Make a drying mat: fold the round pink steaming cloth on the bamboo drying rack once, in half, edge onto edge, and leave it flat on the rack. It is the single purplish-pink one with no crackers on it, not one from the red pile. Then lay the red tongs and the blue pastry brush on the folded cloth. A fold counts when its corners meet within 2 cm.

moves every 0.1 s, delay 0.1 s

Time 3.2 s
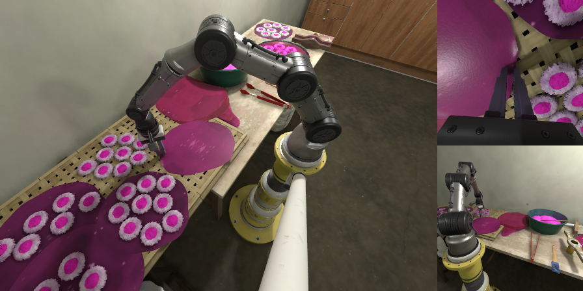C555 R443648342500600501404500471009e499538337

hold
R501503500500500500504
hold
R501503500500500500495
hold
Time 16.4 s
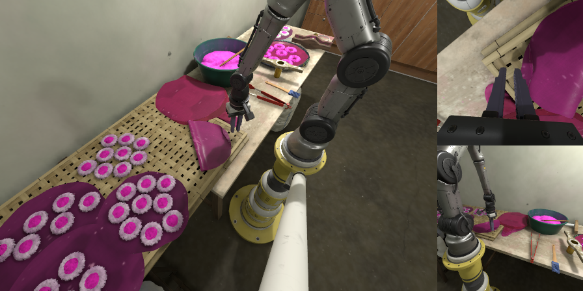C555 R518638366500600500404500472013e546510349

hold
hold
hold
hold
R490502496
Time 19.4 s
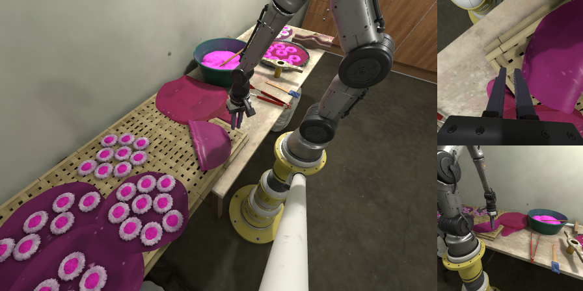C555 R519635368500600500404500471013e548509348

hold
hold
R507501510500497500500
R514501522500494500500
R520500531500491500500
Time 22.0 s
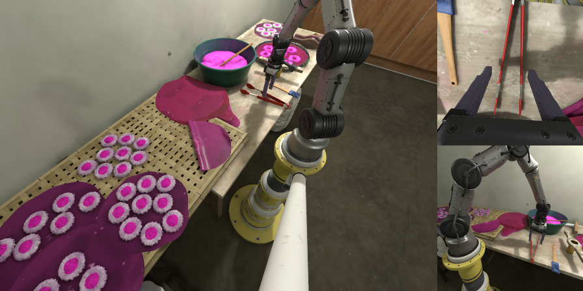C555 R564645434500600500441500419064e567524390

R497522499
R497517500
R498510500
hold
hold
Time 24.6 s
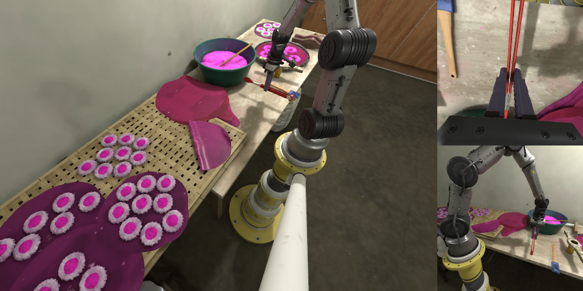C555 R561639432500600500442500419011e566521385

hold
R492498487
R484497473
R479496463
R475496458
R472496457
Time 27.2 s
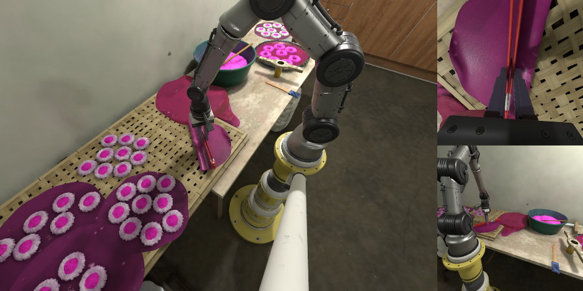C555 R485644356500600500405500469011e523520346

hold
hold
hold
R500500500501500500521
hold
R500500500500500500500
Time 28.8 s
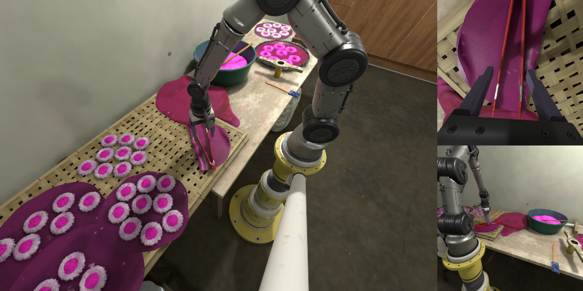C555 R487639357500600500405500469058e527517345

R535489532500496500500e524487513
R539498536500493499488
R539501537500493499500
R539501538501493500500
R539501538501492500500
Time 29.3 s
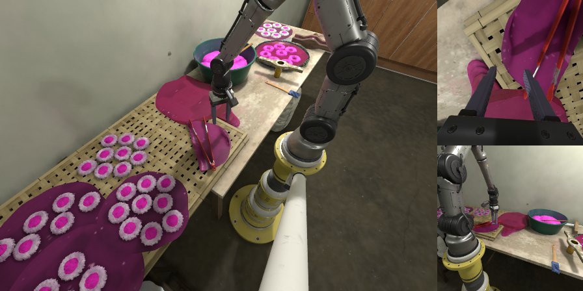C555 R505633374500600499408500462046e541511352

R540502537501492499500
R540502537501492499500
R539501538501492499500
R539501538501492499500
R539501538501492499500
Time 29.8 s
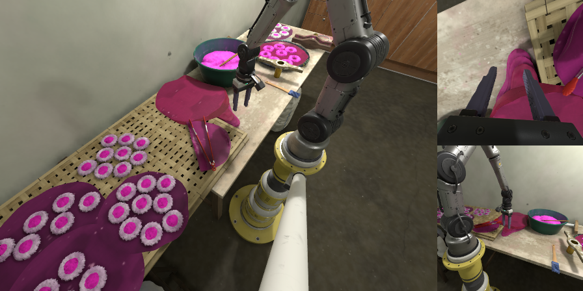C555 R527633395499600500414499449046e551510361

R539501538500493499500
R540502538500493499500
R540502538501492500500
R539501539501492500500
R539501539501492499500
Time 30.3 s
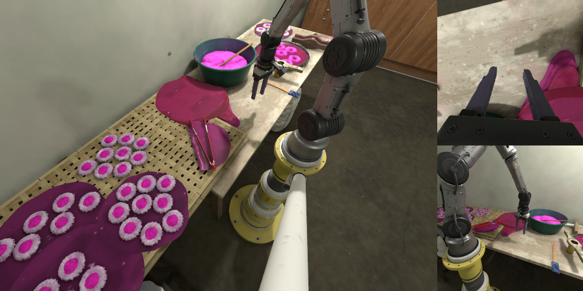C555 R548634415499600500422499437046e561513372

R539501538501492499500
R540501538501492499500
R540502538501493499500
R539503537500493499500
R536507535500493499500
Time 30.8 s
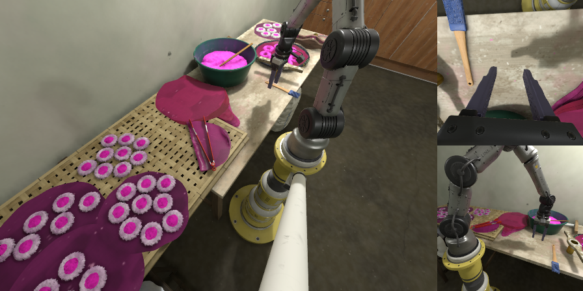C555 R570634436499600500432500426046e571519385

R532515531501495500500
R526521524501497500500
R518526517
R512526511
R507522507
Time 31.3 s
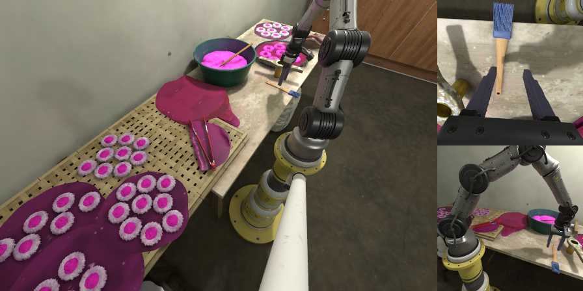C555 R586643451499600500439499421046e580530398

R504514504
R502506502
hold
hold
hold
R499506502
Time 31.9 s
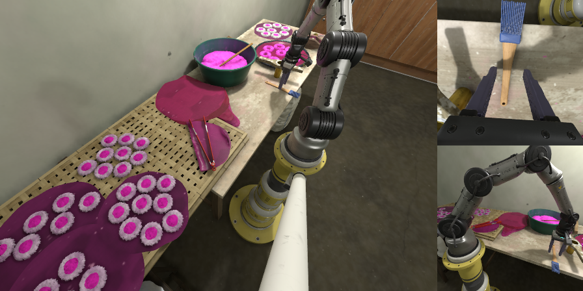C555 R588649453499600500439500421046e582535402

R499511504500500499500
R499512504
R499510503
R499506502
hold
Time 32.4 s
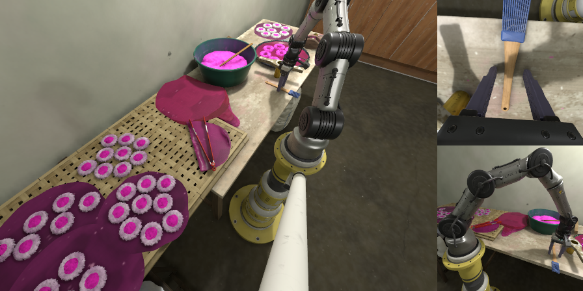C555 R588654454500600500439500421046e581539404

hold
hold
R500500499500500500460
R500500500500500500460
R500500500500500500460
R500500500500500500469
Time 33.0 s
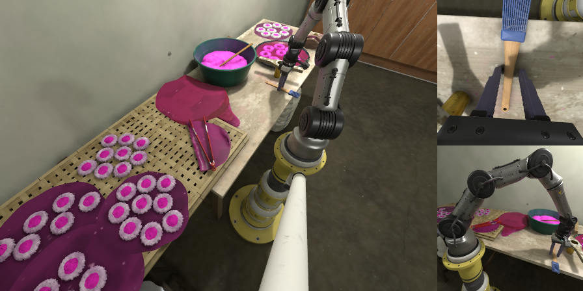C555 R588655455500600500439501421024e581539404

hold
hold
R500495500
R500486500
R499478500
R498473499
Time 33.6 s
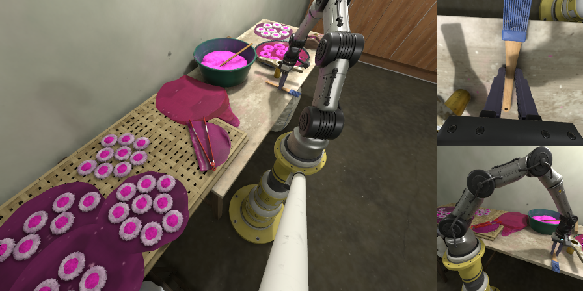C555 R588652454500600500439501421017e581537403

R496474497
R495477496499500500500
R495485497
R497493499
hold
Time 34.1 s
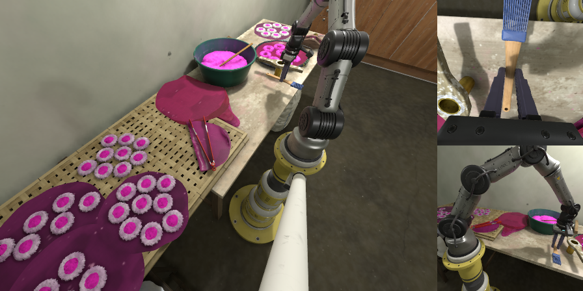C555 R586640453500600500439500421017e579530398

hold
hold
R491499489
R479498478500501500500
R471498470500502500500
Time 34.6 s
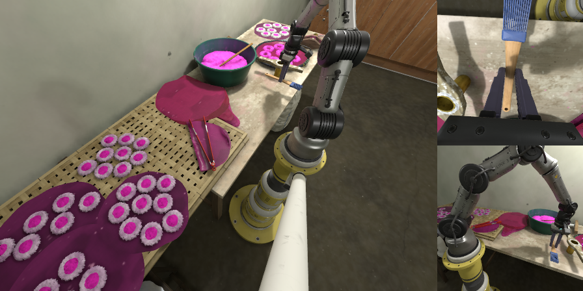C555 R582639450500600500438500421017e578529397

R468498466500503500500
R466498464500506500500
R466498464500508501500
R466498463499509501500
R465497463499509501500
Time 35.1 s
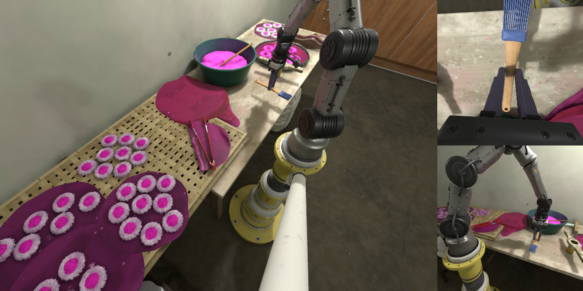C555 R564638431500600501430501428017e569520385

R465497463500509500500
R465498464500509500500
R465498464499509501500
R466497463499509501500
R466497463500508501500
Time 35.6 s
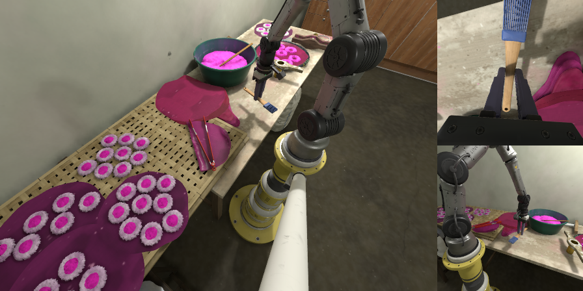C555 R545637411500600501419501441017e559514372

R465498464500508501500
R465498464499509501500
R465497464499509500500
R465497463499509500500
R465497463499509501500
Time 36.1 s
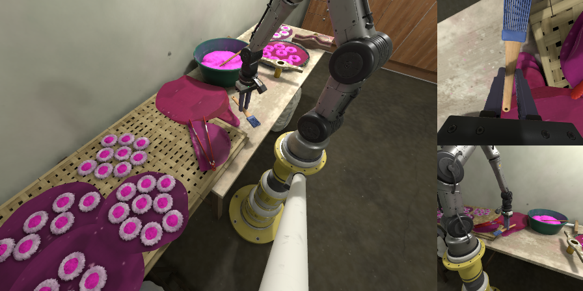C555 R526635391501600501410501455017e551511360

R465498463499509501500
R464498464499508501500
R465498465
R467501466
R473509472
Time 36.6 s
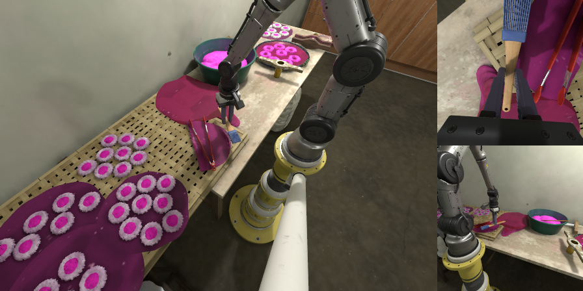C555 R507634371500600501406500467017e543511350

R479517480499501500500
R487522488
R494523495e478511505
R498519498
R499513499
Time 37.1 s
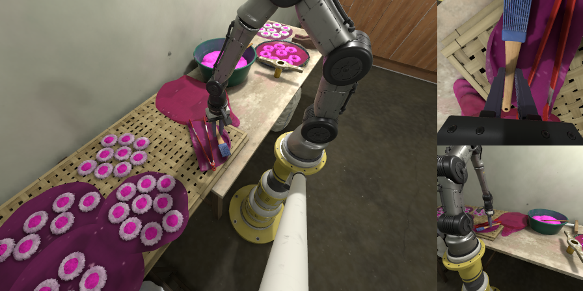C555 R500644363500600500405500468017e531516349

R499506500
hold
R500500500
hold
R500500500500500500514
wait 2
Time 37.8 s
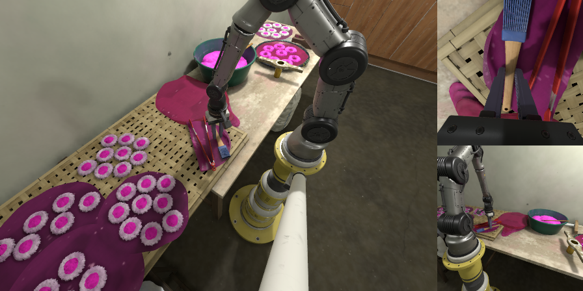C555 R499647362500600500405500468023e528518350

hold
R500498500
R500490500
R500480500
R499471502
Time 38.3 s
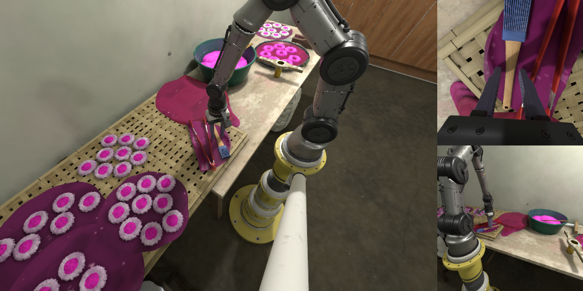C555 R499645362500600500405500468031e530517350

R499465504500500500540
R498462507500500500540
R497463509500500500540
R497467511500500500533
R497471511
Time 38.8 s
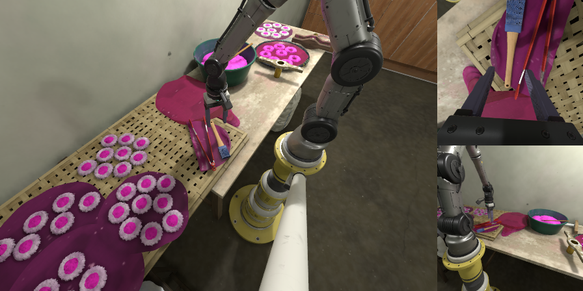C555 R498626365499600500405500468061e542508345

R497476510
R497481509
R499489505
hold
hold
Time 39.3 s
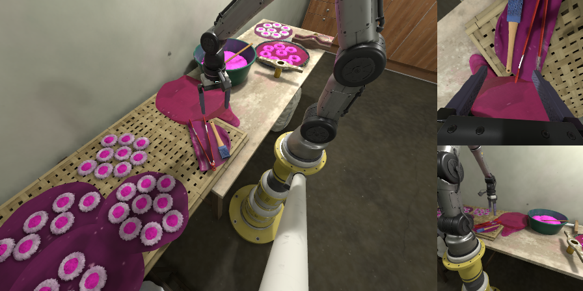C555 R497614370500600500405500468080e548505344

hold
R504512498500500500460
R508525496500501500460
R510532495500501500460
R511535495500501500460
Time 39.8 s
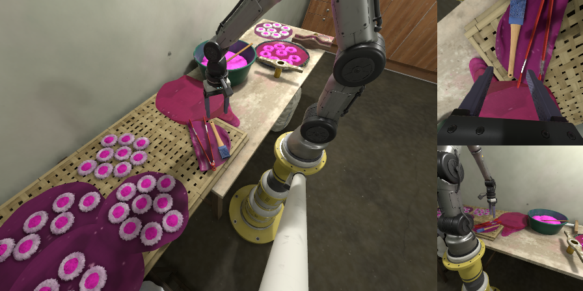C555 R499621369500600500405500468051e546506345

R511536495500501500460
R509536496500501500471
R507533497500501500500
R504528498500501500500
R501522499500501500500
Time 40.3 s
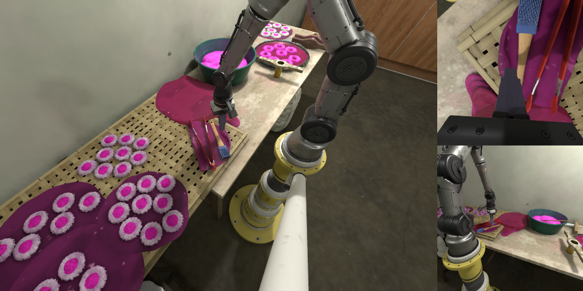C555 R504640367500600500405500470000e537513350

R500516500
R500508500
R500503500
hold
hold
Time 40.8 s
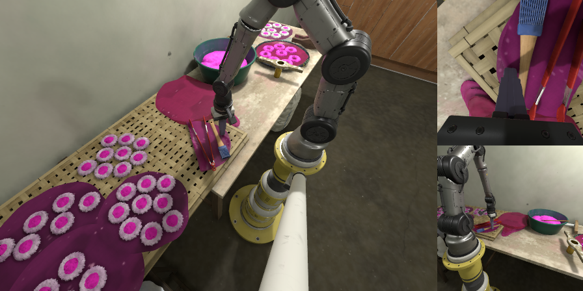C555 R504646367500600500404500471000e532517353

hold
R500501500
R500503500
hold
R500500500
R501500501
R503500501
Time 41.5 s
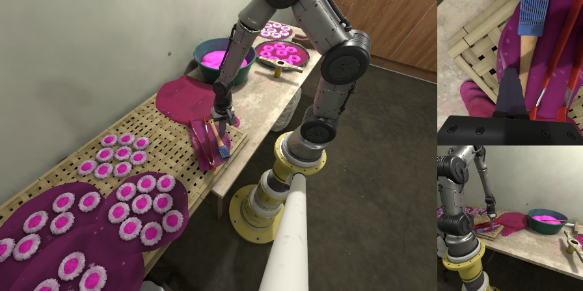C555 R504647367500600500404500471000e531518353

R504501501
R504501501
R504501501
R504501501
R502501501
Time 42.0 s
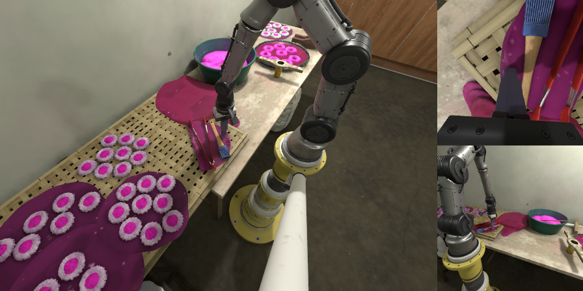C555 R506647367500600500404500471000e532518353

hold
hold
hold
R500501500
R500502500
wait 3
R501502500
R502502500
R503502501
R504502501
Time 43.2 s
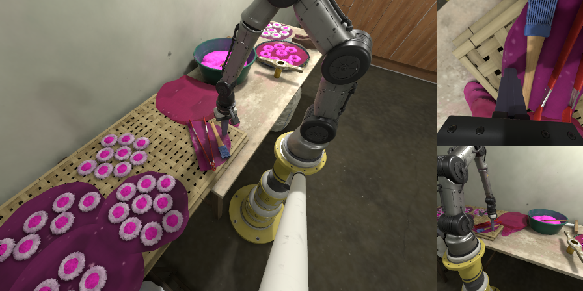C555 R507648367500600500404500471000e532518354

R504502501
R505502501
hold
R503502500
hold
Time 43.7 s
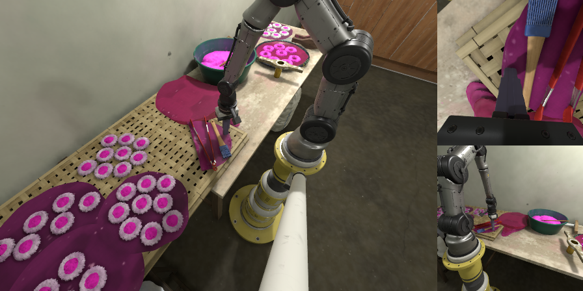C555 R508648368500600500404500471000e533518354

hold
R502490500
R504480500500500499522
R505475501
R506474502
R507476502
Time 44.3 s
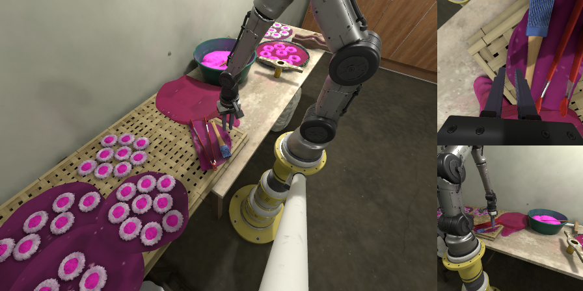C555 R510639368500600500404500471022e539513351

R506480502
R503489501
hold
R501500500
hold
R499498501500500500540
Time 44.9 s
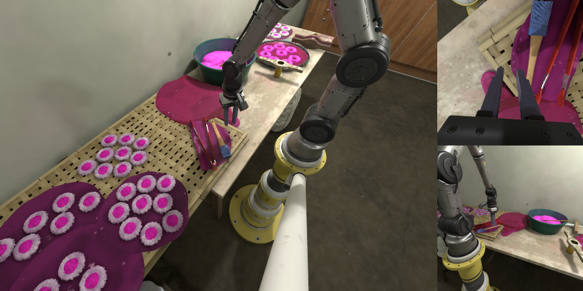C555 R512632369500600500404500471022e546509348

R495488502500500500540
R491476503500500500540
R487468503500500500540
R486466504500500500528
R488469504
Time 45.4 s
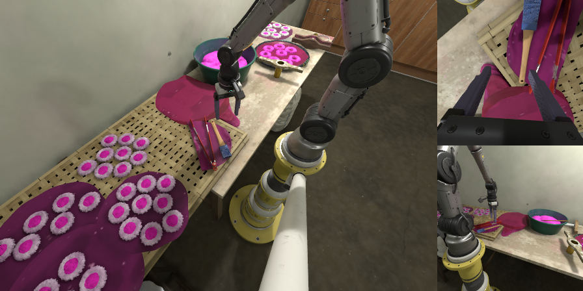C555 R508621370500600500404500471074e550506345

R491475503
R495486501
R498496500
hold
R500500500
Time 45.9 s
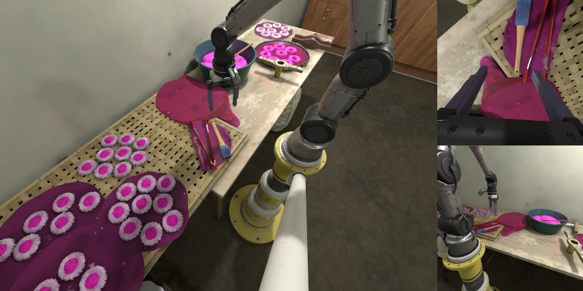C555 R505612371500600500404500471080e553503343

R500500500
hold
hold
hold
hold
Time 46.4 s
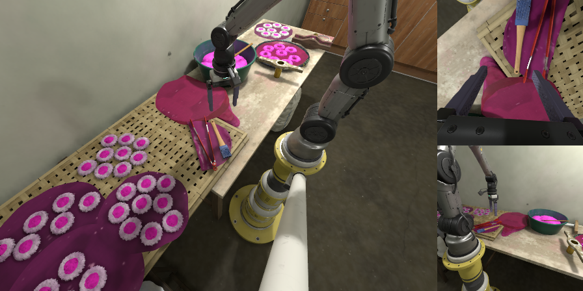C555 R504612371500600500404500471080e553503343

hold
hold
hold
hold
hold
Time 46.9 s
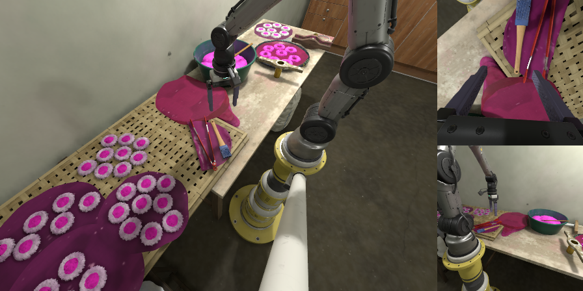C555 R504612371500600500404500471080e553503343

done
